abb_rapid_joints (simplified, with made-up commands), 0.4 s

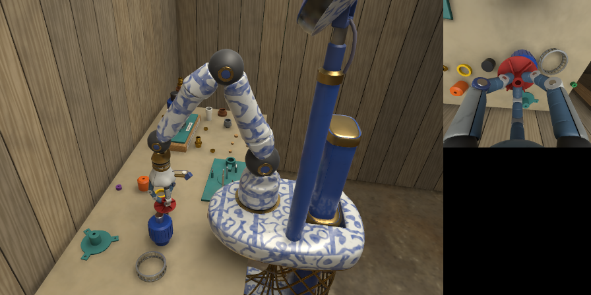R joints -12 16 -6 132 5 32 -63, 390 41 200, 0 1 -100, 42 91 1, 15, tips 0 -14 146, 15 9 146, -13 8 146. Torso joints 593. Base. Camera 94 875 1042, 9 -81 -57, -99 -14 3
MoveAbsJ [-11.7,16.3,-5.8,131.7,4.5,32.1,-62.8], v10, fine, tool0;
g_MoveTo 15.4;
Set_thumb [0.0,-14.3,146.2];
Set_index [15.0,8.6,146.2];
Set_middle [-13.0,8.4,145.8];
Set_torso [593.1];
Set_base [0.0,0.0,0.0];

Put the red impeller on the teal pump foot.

MoveAbsJ [1.6,16.1,-13.9,133.4,7.9,31.2,-77.0], v300, fine, tool0;
g_MoveTo 0.5;
Set_thumb [0.0,0.6,138.3];
Set_index [-4.2,-4.6,133.4];
Set_middle [5.0,-3.6,133.8];
Set_base [0.1,0.2,0.0];
